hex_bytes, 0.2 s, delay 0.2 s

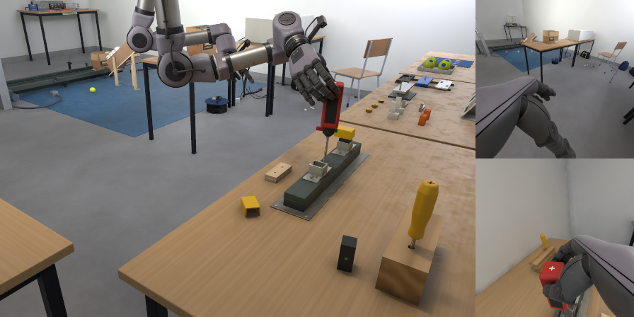R 233 226 870, 65 70 -30, -34 -8 -94, 36, tips 15 21 124, 23 72 126, 5 72 125, -13 72 121, -36 84 110. L 42 372 1594, 57 79 23, 41 -4 -91, 96, tips 15 12 123, 26 -105 124, 5 -106 125, -16 -106 122, -40 -102 103. Base. Camera 475, 1 43 90, 100 -2 0

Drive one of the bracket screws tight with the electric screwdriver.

800800800800800800C7A800800800800800800800800800800800800800800800800800800800800800000800800800800800800800800800800800800800800800800800800
